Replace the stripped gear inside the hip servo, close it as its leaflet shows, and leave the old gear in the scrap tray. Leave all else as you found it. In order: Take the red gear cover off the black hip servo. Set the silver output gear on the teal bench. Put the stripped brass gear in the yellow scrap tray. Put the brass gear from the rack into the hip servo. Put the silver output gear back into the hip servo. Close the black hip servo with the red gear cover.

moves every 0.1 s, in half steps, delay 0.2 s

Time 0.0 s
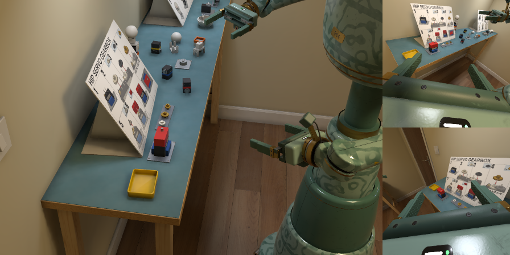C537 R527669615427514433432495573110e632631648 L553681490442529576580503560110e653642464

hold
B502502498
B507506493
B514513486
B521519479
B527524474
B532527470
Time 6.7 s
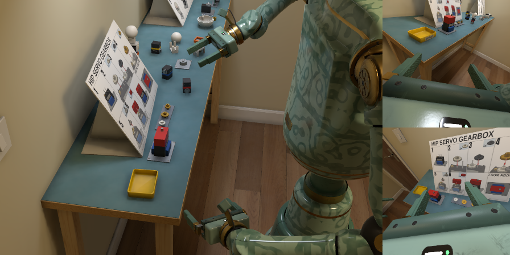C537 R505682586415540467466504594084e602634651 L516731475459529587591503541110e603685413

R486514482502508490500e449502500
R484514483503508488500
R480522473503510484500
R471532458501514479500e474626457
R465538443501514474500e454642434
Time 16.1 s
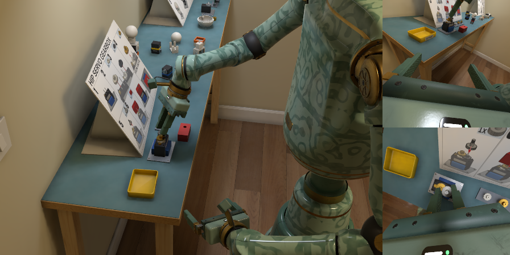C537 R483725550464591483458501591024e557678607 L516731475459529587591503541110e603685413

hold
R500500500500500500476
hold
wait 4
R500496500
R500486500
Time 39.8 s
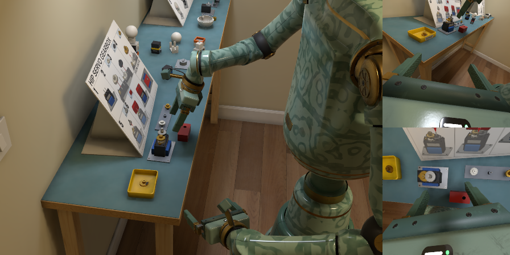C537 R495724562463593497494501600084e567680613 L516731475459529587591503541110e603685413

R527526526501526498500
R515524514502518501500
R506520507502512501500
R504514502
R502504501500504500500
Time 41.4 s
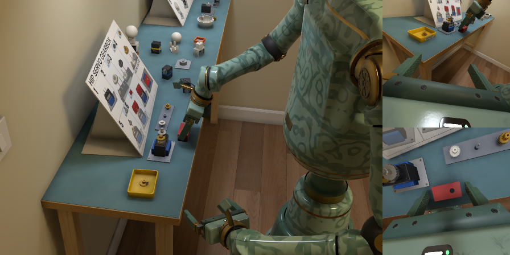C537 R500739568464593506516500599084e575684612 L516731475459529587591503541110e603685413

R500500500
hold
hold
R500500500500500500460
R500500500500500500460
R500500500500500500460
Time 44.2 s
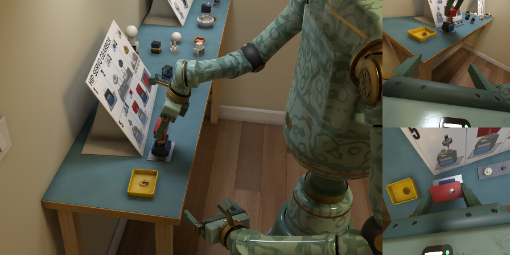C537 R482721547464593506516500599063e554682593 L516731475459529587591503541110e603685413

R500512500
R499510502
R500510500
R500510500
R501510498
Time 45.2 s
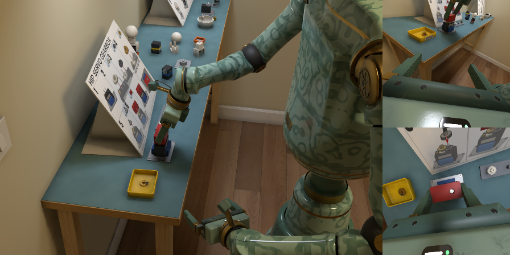C537 R483727547464593506516500599063e555683593 L516731475459529587591503541110e603685413

R500506500
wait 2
R502510501 L500500500
R502516501
R502522501
R502526501
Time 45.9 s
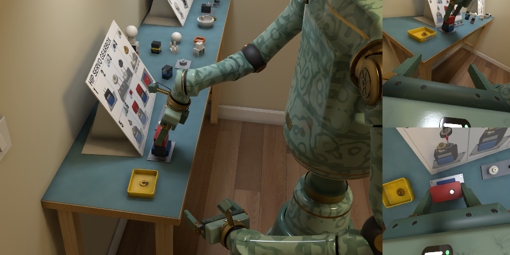C537 R482728547463593506516500599063e555683593 L516731475459529587591504541110e603685413

R500526500
hold
R500518500
R500512500
R502504501
R500498500
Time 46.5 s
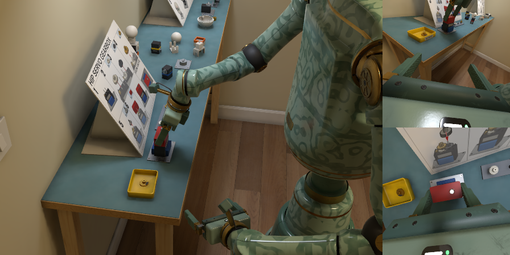C537 R482729547463593506516500599063e555683593 L516731475459529587591504541110e603685414

hold
hold
R500498500499500497520
hold
hold
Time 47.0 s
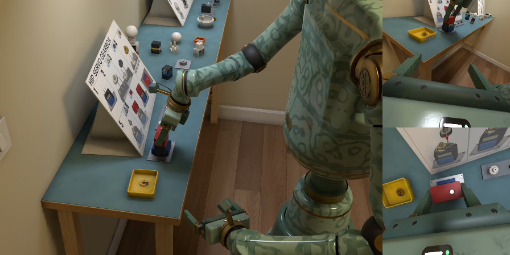C537 R482728547464593506516500599078e555683593 L516731475459529587591503541110e603685413

hold
R502496501
R502484501
R501468503
R507450508
R518442518e509504509
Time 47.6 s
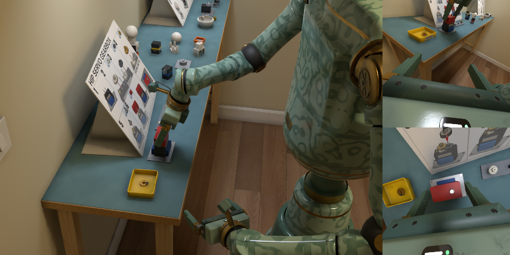C537 R483726547464593505516500599083e555682594 L516731475459529587591503541110e603685413

R537446538
R554456554
R560462564
R559466561
R553474552
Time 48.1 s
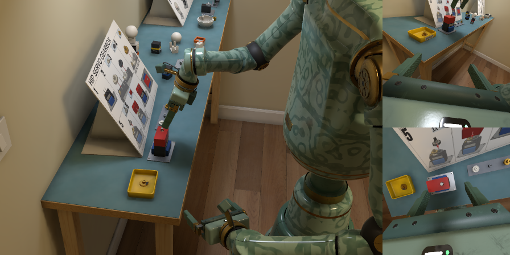C537 R491713556464593505516501599083e562683603 L516731475459529587591503541110e603685413

R542486542
R526504525
R512516512
R505514504
hold
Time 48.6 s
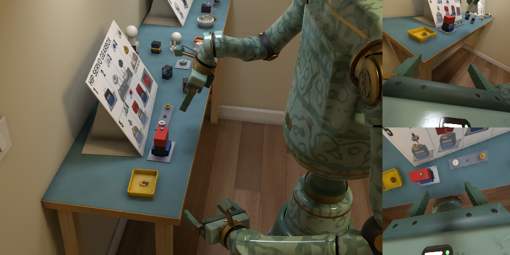C537 R501709567464593505516501599083e569682613 L516731475459529587591503541110e603685413

hold
hold
hold
hold
hold
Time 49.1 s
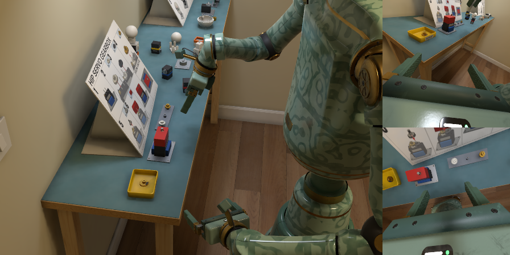C537 R502710567464593505516500599083e570682613 L516731475459529587591503541110e603685413

hold
hold
hold
hold
hold
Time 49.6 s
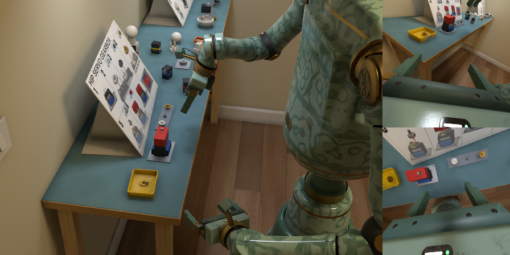C537 R502710567464593505516500599083e570682613 L516731475459529587591503541110e603685413

done
